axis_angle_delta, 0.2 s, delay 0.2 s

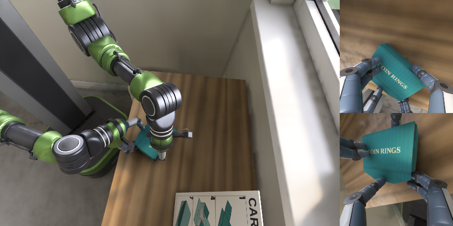R 508 53 775, 22 46 -86, 11 -89 -44, 44, tips 0 -32 146, 12 28 146, -12 30 146. L 595 91 787, -12 22 -97, 51 -82 -25, 65, tips 0 42 145, 12 -41 147, -12 -40 146. Base. Camera 734 -75 1380, -27 39 -88, 82 58 0

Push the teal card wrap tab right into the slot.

right position: 0.3 0.4 -1.1; rotation: -0.97 -0.09 -0.22 16.6; gripper: 4.7; thumb: 0.0 0.1 -0.1; index: 0.0 0.7 0.2; middle: 0.0 0.0 0.0
left position: -0.2 0.0 -0.2; rotation: -0.72 0.06 -0.69 1.3; gripper: 5.0; thumb: 0.0 -0.2 0.0; index: 0.0 0.1 0.1; middle: 0.0 0.5 0.1
base: 0.0 0.0 0.0
